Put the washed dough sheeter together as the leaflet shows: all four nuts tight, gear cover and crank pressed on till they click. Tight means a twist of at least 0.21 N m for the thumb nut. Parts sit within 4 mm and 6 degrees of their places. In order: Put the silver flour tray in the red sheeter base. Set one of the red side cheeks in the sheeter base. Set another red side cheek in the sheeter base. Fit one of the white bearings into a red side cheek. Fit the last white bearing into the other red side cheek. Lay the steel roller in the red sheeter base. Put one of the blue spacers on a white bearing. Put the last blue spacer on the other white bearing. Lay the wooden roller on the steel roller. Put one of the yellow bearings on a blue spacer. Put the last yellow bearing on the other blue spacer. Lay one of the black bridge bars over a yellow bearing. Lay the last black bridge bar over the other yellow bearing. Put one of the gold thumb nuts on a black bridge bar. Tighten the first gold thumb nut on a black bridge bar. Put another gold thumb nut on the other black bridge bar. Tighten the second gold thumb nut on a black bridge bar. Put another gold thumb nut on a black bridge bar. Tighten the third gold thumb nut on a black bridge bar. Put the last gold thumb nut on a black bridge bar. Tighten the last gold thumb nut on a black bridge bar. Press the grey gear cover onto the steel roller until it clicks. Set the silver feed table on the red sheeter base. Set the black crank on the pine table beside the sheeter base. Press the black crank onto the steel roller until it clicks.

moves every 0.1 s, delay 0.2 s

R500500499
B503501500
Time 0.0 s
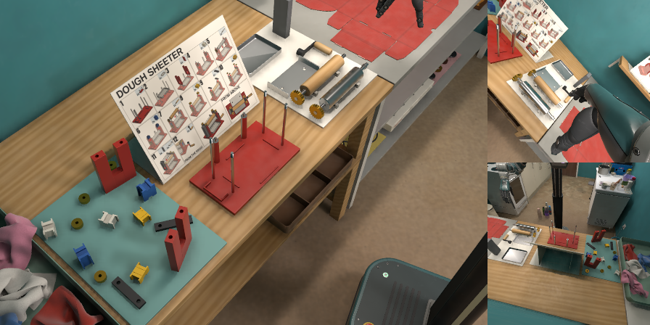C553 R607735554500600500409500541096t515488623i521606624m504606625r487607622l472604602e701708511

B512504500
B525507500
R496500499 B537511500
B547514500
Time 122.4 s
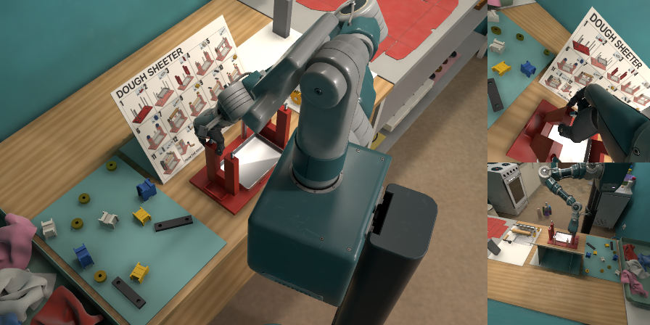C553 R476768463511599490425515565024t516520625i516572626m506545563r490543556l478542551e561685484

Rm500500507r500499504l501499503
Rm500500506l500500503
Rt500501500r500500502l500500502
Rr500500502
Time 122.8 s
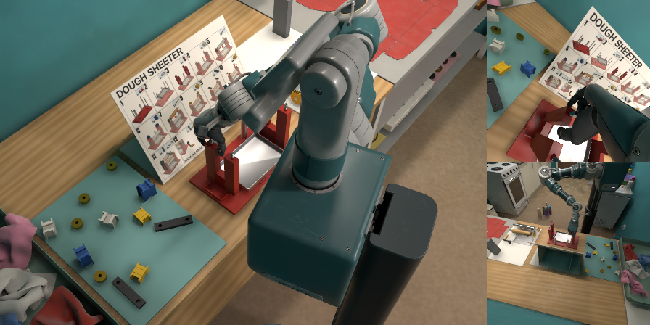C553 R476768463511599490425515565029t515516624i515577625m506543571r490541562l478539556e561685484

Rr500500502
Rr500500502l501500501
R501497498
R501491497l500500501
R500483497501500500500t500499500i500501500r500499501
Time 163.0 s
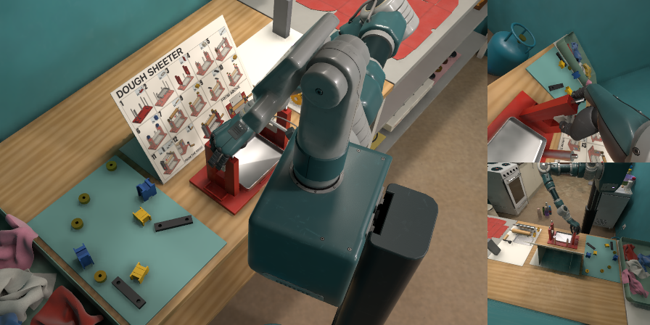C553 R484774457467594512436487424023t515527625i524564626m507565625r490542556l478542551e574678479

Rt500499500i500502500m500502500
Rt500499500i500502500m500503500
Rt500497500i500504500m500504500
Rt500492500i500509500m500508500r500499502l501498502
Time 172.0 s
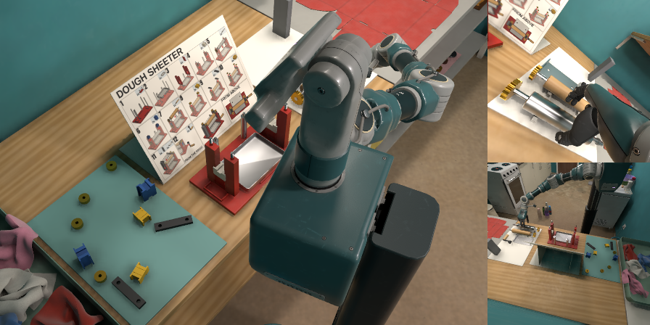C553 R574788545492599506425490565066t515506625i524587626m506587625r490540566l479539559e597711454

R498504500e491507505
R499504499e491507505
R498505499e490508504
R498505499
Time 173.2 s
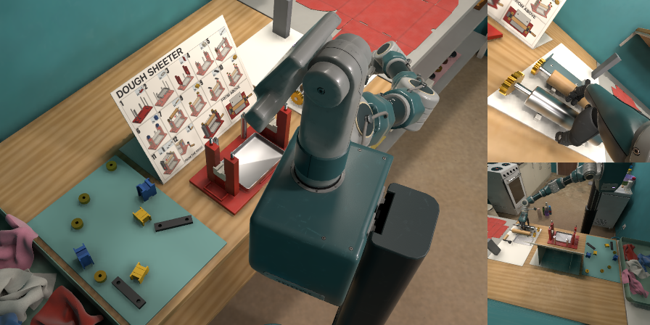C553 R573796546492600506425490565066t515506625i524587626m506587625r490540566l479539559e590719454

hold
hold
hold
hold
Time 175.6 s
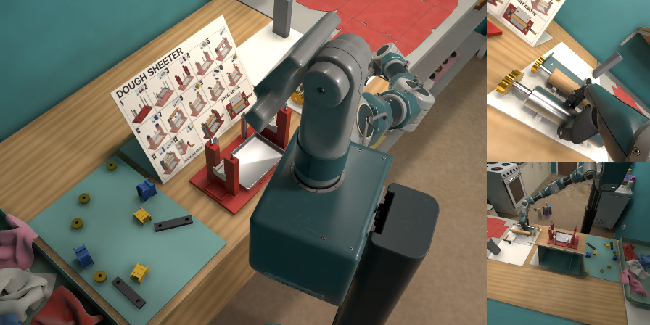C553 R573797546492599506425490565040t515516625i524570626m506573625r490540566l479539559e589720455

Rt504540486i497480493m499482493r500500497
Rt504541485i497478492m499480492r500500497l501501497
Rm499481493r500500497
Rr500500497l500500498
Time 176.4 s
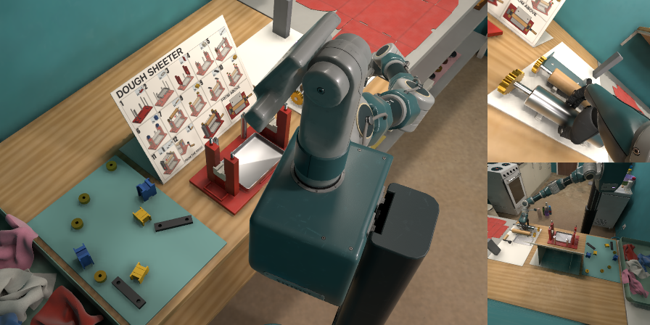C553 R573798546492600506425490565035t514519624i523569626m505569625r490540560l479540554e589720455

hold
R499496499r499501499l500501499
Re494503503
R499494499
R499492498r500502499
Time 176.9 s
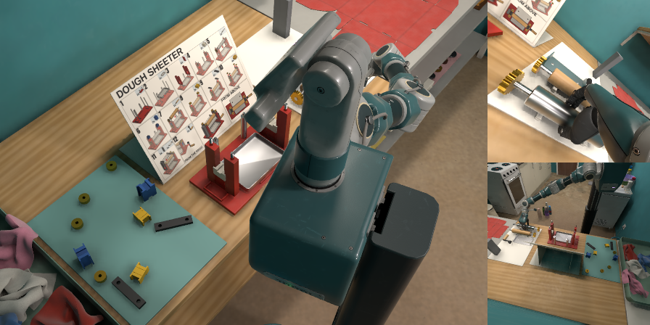C553 R573798546492600506425490565035t514519624i523569626m505569625r490541557l479541552e589720455

R499489497
R499488497501500500500
R499490497
R498489498
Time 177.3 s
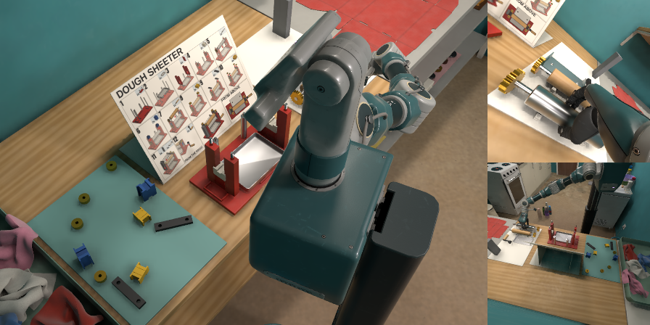C553 R573796546492600506425490565035t515519625i523569626m505569625r490543556l478542551e590720454

R498491498
hold
Rt503540485m500481492
hold
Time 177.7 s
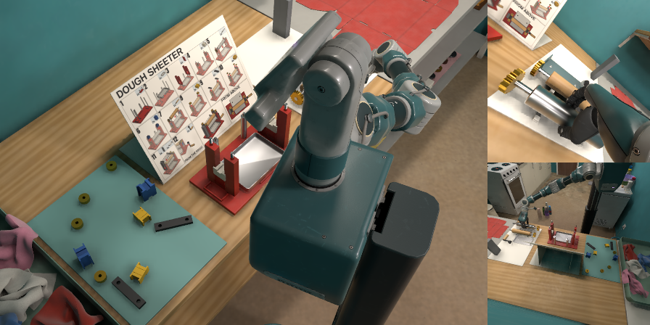C553 R573794546492599507425490565035t515518625i523569626m505569625r490543556l478542551e592719453

hold
hold
hold
hold
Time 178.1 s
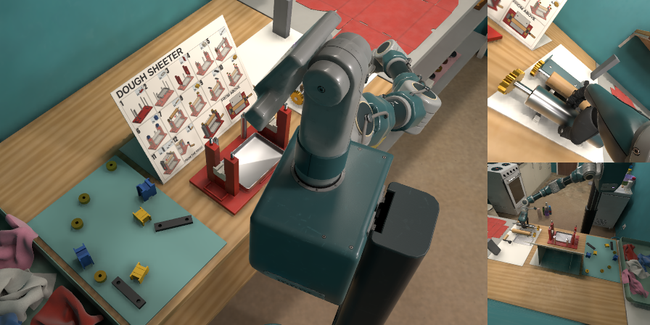C553 R573794546492599507425490565035t514518624i523569626m505569625r490543556l478542551e592719453

hold
R499496498
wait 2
R499490498
R499482498
R498471498
R498464497
R498458498
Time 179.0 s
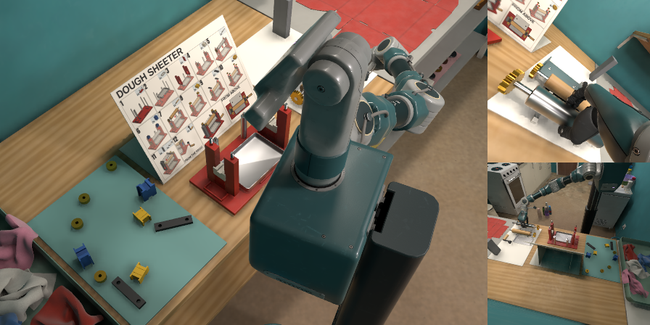C553 R573790546492599507425490565035t514518624i523569626m505569625r490543556l478542551e593718452

R498456498
R497456497
R495458495
R491461492499500499500
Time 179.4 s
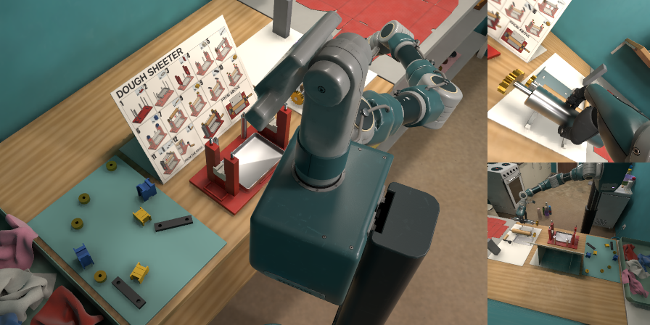C553 R573777546492599507425490565035t514518624i523569626m505569625r490543556l478542551e600711449

R485464490e507487497
R478467486499500499500e507488497
R473471484498500499500e507487497
R471473482498499498500e507484499
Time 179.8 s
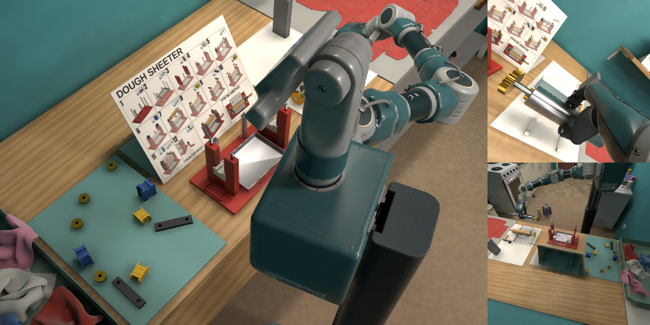C553 R569761543493600506425491565035t514518624i523568626m505569625r490543556l478542551e605704447

R471474481498500498500e506484499
R470477478498500498500t503540486m500480492e505485498
R469482475e505487498
R469487474499499499500
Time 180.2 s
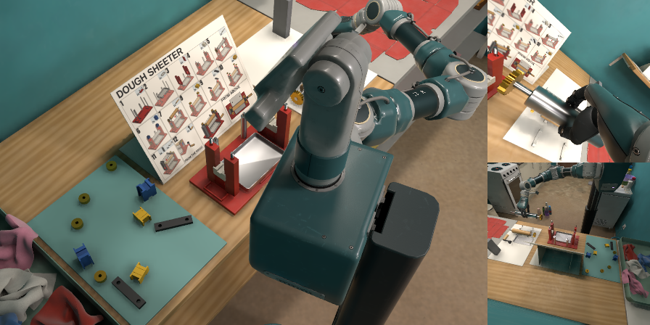C553 R558751536496600504424495565035t514518624i523569626m506569625r490543556l478542551e609698444

R469492472498500498500
R469496472498500498500
R469500470498500498500
R469500470498500498500e499496503
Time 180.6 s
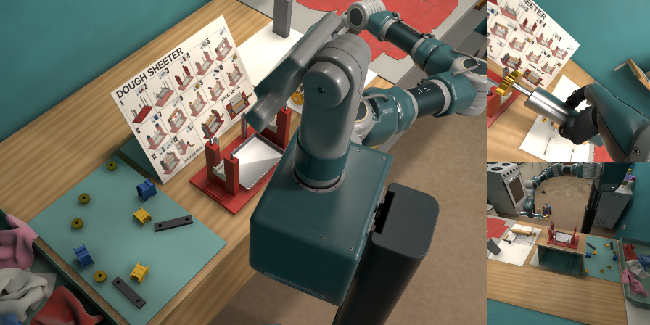C553 R546748525498600502424498565035t513518624i523568626m506569625r490543556l478542551e611692442

R468498469498500498500e498498504
R468496469498499498500e497498506
R468496468498499498500e496496508
R469496469498500498500e495497510
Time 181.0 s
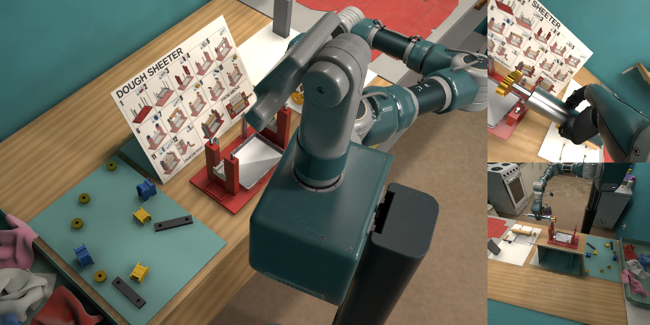C553 R533749513501600499424501565035t513518624i523568626m506569625r490543556l478542551e612690443

R469496470498500498500e493498512
R470496471498500498500e492499514
R470496472498500498500e490499516
R470497471498500498500e489500518
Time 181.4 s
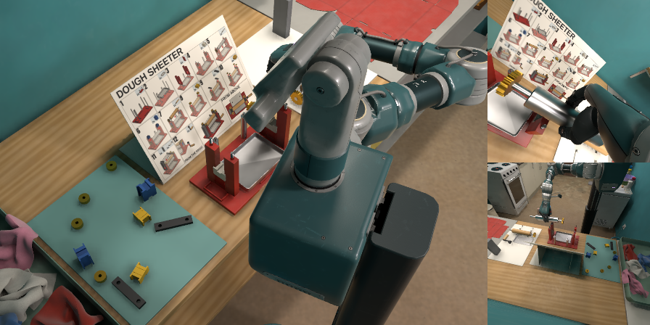C553 R522749501504600497424505565035t513518624i523568626m506569625r490543556l478542551e610689446

R469495470498500498500e486499520
R468497470498500498500e483499523
R467498472498499498500e479497526
R473506475
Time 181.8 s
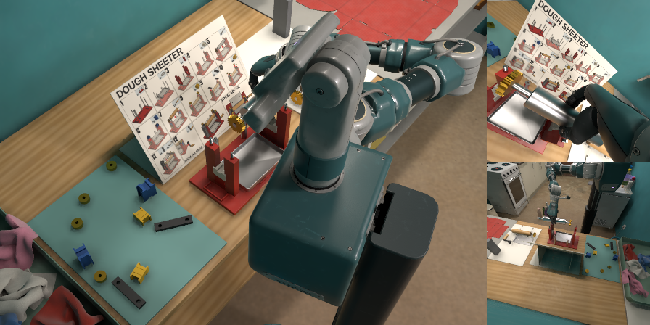C553 R510748490507600494424509565035t513518624i523568626m506569625r490543556l478542551e605689453

R480511478t505540486i498479493m499479491
R487513483
R491509487
R495503493
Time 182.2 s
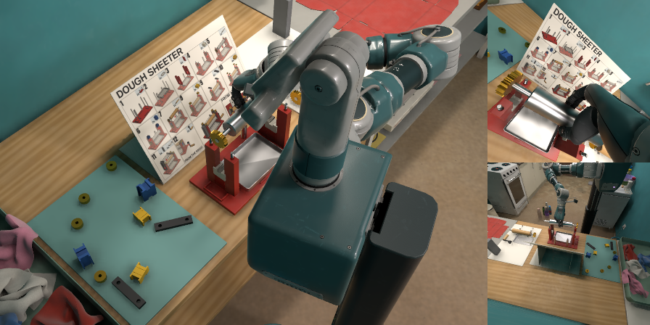C553 R500752480509599493424511564035t513519624i523568626m506569625r490543556l478542551e597687462

hold
hold
hold
hold
hold
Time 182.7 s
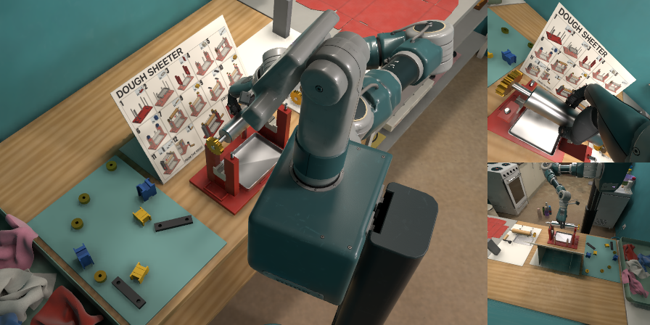C553 R498755478508599493424511564035t513518624i523568626m507569625r490543556l478542551e595686465

hold
R501498498t506540486i498479493
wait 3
R500497499
R501499499501501500500
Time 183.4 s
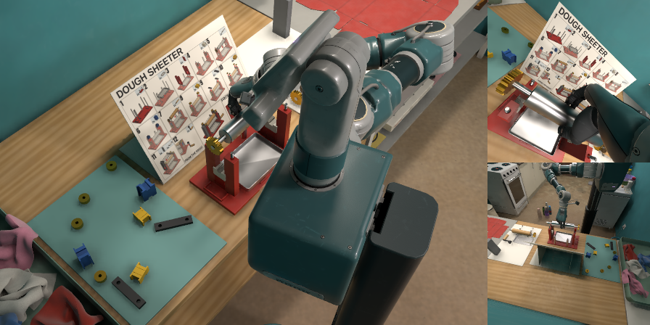C553 R498755478508599493424511564035t515518625i524568626m507569625r490543556l478542551e595686465

R501502498
R502503497501501499500
R501502497
R500502497e497493504
R500502497500501500500
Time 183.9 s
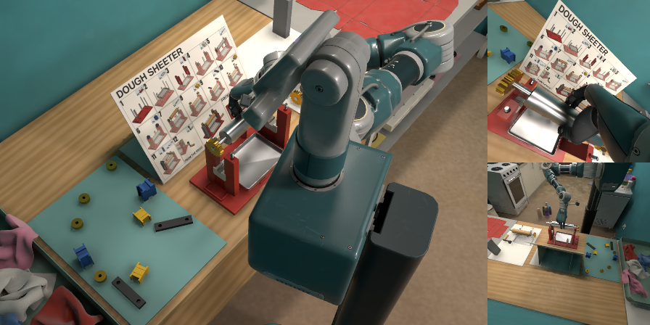C553 R499757478509599493425511565035t515518625i525568626m507569625r490543556l478542551e595686465

R500503497
R500501498501501500500
R500502497501501499500e497495503
R500502498e497495503
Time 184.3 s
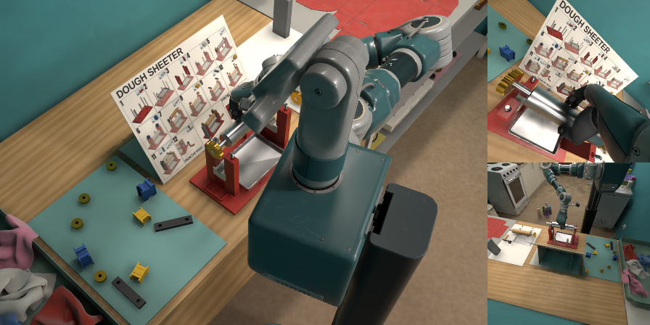C553 R499759478509599494425511565035t515518625i525568626m507569625r490543556l478542551e593684466

R500503498e497494503
R501505498
R500503498
R500503498
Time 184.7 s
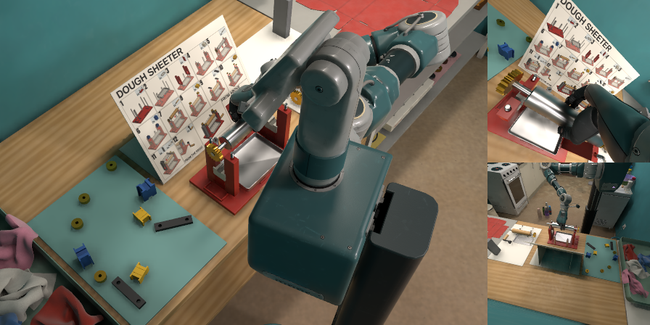C553 R499761478510599494426511566035t515518625i525568626m507569625r490543556l478542551e592683468

R500503498
R501504498e498496502
R501503498e498495502
R500503499e499496502
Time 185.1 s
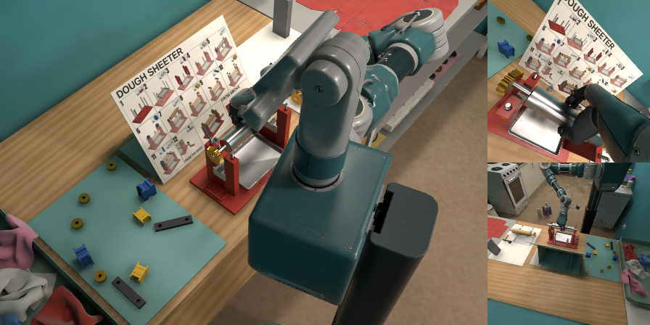C553 R499764477510599494426511566035t515518625i525568626m507569625r490543556l478542551e590682469

R500502499e498497502
R501503498
R501502498
R501502498
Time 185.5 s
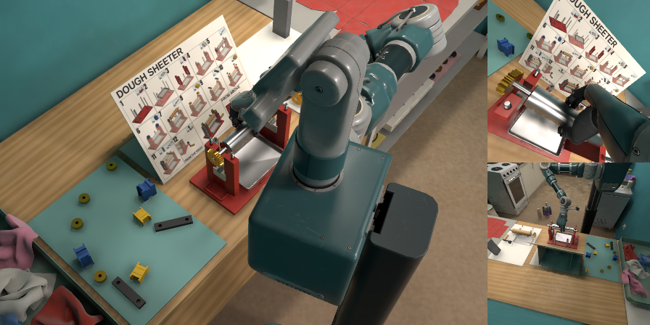C553 R499766478510599494426511566035t515518625i525568626m507569625r490543556l478542551e589681470

R501503498
R500503498
R500503499e495496503
R500503499
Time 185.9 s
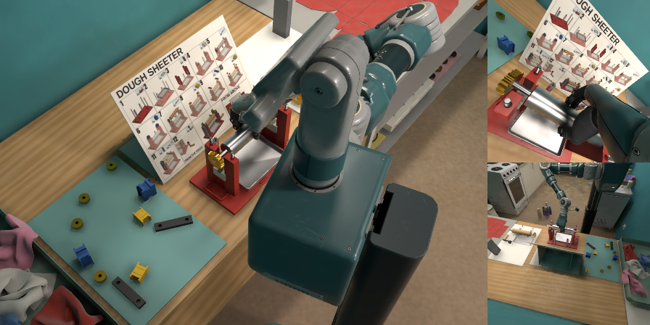C553 R500768477510599494426511566035t515518625i525568626m507569625r490543556l478542551e588680471

R500503498
R500503498
R500503498
R500503499
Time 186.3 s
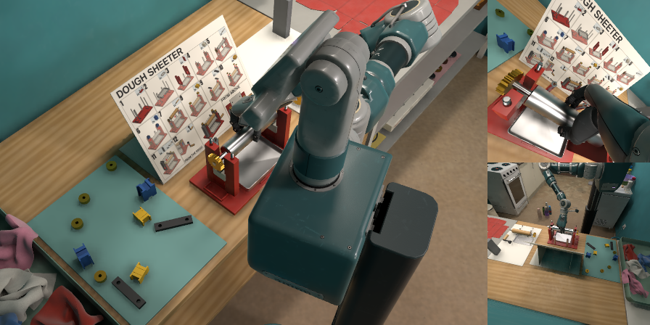C553 R499771478510599494426511566035t515518625i525568626m507569625r490543556l478542551e585679473

R500503499e494497504
R500503499
R500503498
hold
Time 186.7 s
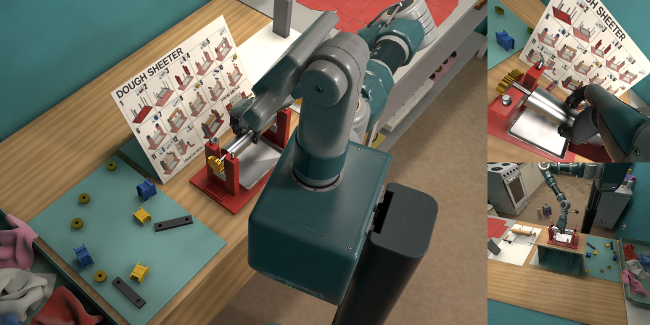C553 R499773478510599494426511566035t515518625i525568626m507569625r490543556l478542551e583679474

R500498498t506541486m498479490
hold
hold
hold
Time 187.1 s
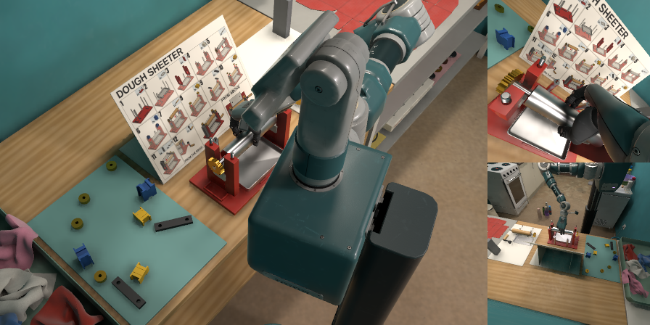C553 R499775478510599494426511566035t515518625i525568626m506569625r490543556l478542551e582679475

R500497498
R500498498t503541485m501481491
R500499498
R500501498e496497503
R501502498500499500500
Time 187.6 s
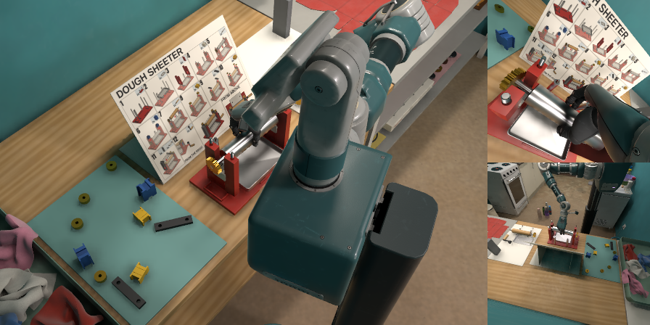C553 R499775478510599494426511566035t517518625i524568626m505568625r490543556l478542551e582679475

R501503498
R501503498500499501500
R500503498499498501500t502541486m498480491
R500503498
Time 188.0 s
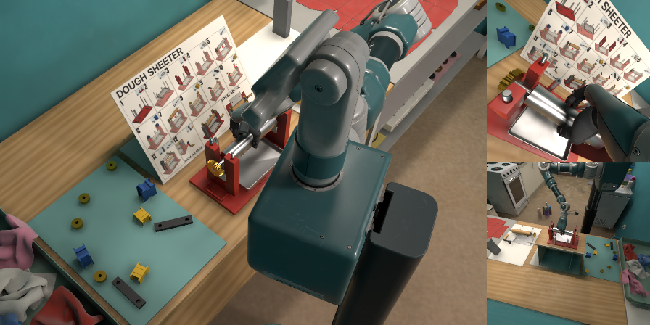C553 R499777478510599494425511566035t517518625i525568626m507568625r490543556l478542551e580678476

R500503499
R500502499
R500500499500499500500
R500499498
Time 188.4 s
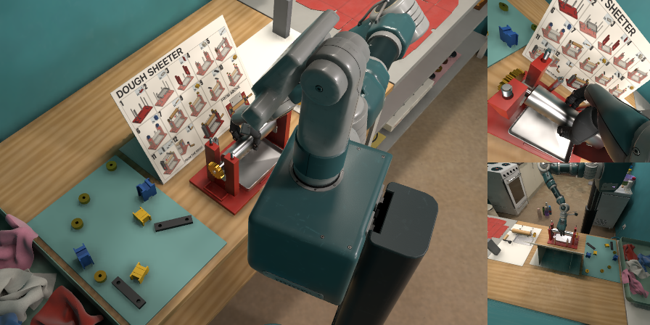C553 R499780478509599493424511564035t516518625i524568626m505568625r490543556l478542551e579678477

hold
hold
hold
hold
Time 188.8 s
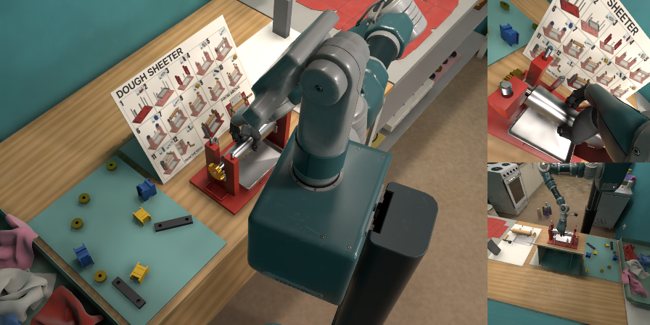C553 R499781478509599493424511563035t516518625i524568626m505568625r490543556l478542551e578678477

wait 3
Rt502541486
R501496499
R501497499
R501498498
R501499498
R501500498
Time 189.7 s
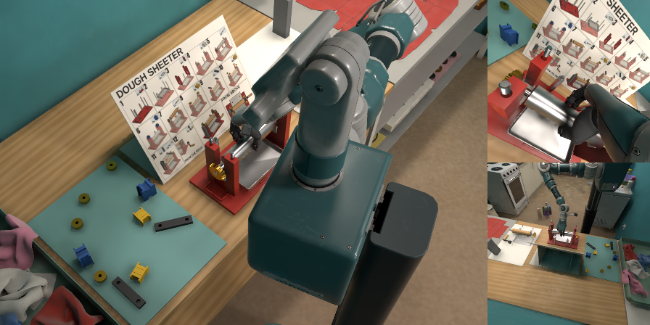C553 R499781478509599493424511563035t515518625i524568626m505568625r490543556l478542551e578678477

R501500499
R501500498500499501500
R500500499
hold
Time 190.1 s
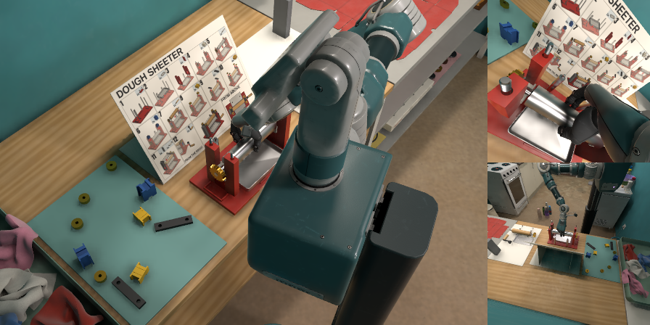C553 R500782478509599493424511563035t515518625i524568626m505568625r490543556l478542551e578678477

R499499499
hold
hold
hold
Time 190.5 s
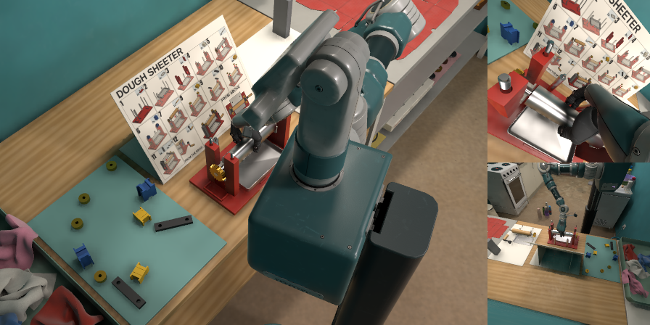C553 R499783478508599493423511563035t515518625i524568626m505568625r490543556l478542551e577678478

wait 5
R500498498
R500499498
R500500497
hold
R500500497
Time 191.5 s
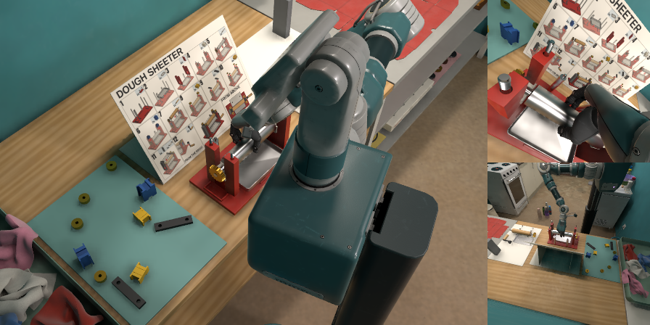C553 R499783478508599493423511563035t515518625i524568626m505568625r490543556l478542551e577678478

R500501497
R500501498
R500497499
Rt502541486
hold
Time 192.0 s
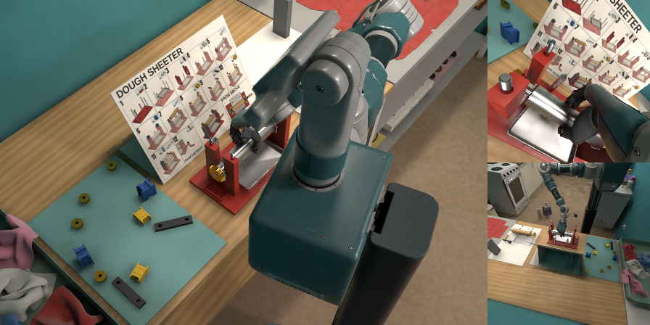C553 R499783478508599493423511563035t515518625i524568625m505568625r490543556l478542551e576679478

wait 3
Rt502539487i497480494m500481492
R500500498t500520496i499490498m500491497
Rt500499500i501500500m500499500
Ri500501500m500501500
Rt500499500i500502500m500502500
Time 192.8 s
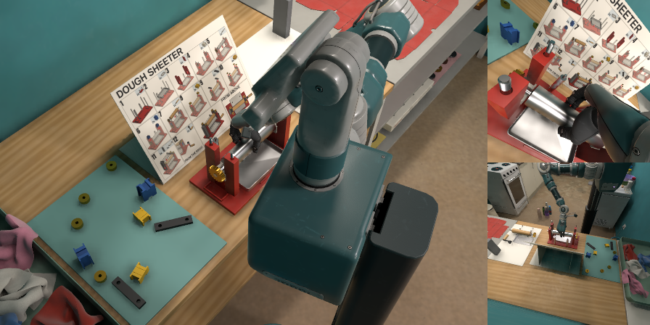C553 R499783478508599493423511563036t514517625i524568626m505568625r490543556l478542551e576679478

Rt500499500i500502500m500502500
Rt500498500i500503500m500503500
Rt501495500i500509500m500508500r500499502l500500502
Rt501493499i500513499m501513500r500498506l500499503
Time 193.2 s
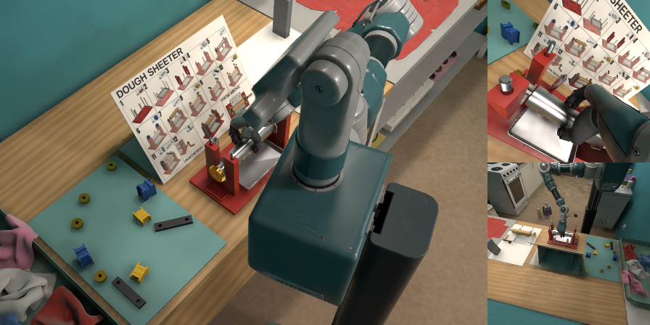C553 R499783478508599493423511563041t514515625i524571626m505571625r490543556l478542551e576679478

Rm501510500r500498504l501497504
Rt500498500r500497504l501498505
Rr500498504l500500503
Rt500501500l500500503
